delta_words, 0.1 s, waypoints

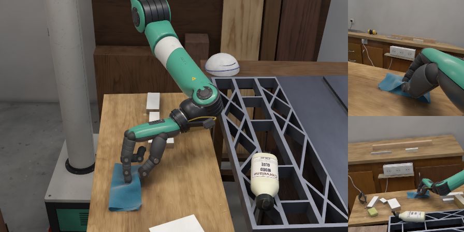R -88 688 762, -31 80 -51, -93 -37 -3, 0, tips 21 48 152, 25 67 154, 9 56 79. Camera 718, 1 56 83, 100 -2 0

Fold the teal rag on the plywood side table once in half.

R right 1 up 2 near 2 tipaway 0t501503499i500497499m500499503
